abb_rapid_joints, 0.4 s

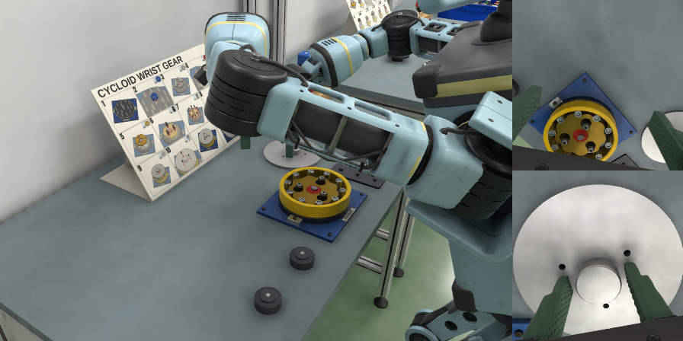R joints 110 27 -109 82 -87 71 -140, 550 -163 23, -1 0 -100, 24 -97 0, 54. L joints 130 27 -103 89 -73 86 98, 522 123 217, 0 0 -100, 61 -79 0, 110. Torso joints 455. Base. Camera 12 855 688, 46 -70 -54, -84 -54 0
T_ROB_R: MoveAbsJ [110.1,27.5,-109.1,81.7,-87.2,71.1,-140.0], vmax, fine, tool0;
T_ROB_R: g_MoveTo 53.9;
T_ROB_L: MoveAbsJ [129.5,26.6,-103.0,89.2,-73.3,86.0,98.0], vmax, fine, tool0;
T_ROB_L: g_MoveTo 109.5;
Set_torso [455.2];
Set_base [0.0,0.0,0.0];

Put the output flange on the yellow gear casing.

T_ROB_R: g_MoveTo 31.2;
T_ROB_L: MoveAbsJ [129.4,26.6,-102.9,89.2,-73.2,86.1,97.9], vmax, fine, tool0;
Set_base [-0.2,-0.1,0.0];
